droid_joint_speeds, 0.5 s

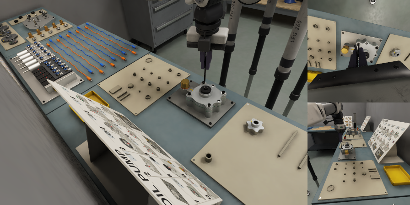R joints 47 91 -76 136 -77 99 -126, 539 113 128, -2 0 -100, -59 81 1, 4. Torso joints 577. Base. Camera 923 521 527, -28 -65 -71, -85 51 -13

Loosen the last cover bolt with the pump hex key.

[0.01, 0.10, 0.02, -0.02, 0.09, -0.05, -0.02, 1.00, -0.010, 0.000, 0.000, 0.000]
